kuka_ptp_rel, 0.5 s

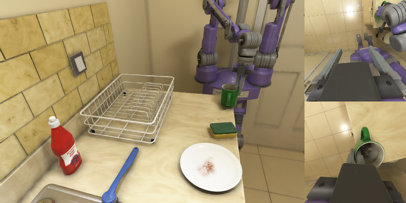R joints -24 3 103 -10 76 45, 413 -16 84, 16 -5 -98, -34 -94 -1, 6. L joints -4 -6 39 0 83 4, 289 158 411, 0 0 -100, 0 -100 0, 80. Torso joints 297. Camera 1268 -158 536, -81 -28 -52, -29 96 -7

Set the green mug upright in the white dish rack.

R: PTP_REL {A1 4.08, A2 -3.19, A3 -11.76, A4 0.93, A5 -0.41, A6 -4.67}
R: GRIP(0.5)
L: PTP_REL {A1 0.01, A2 0.05, A3 0.03, A4 0.00, A5 0.02, A6 -0.01}
